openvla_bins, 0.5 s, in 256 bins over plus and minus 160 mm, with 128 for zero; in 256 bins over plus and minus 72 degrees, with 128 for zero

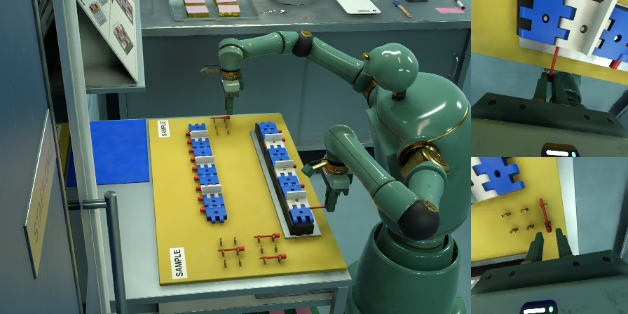R -22 -164 2081, -4 84 55, -15 -55 82, 25. L 257 131 1659, -4 83 55, -15 -55 82, 10. Base. Camera 1083, 4 -83 -56

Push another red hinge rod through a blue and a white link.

128 128 128 128 128 128 59 118 128 127 128 128 128 1 128 128 128
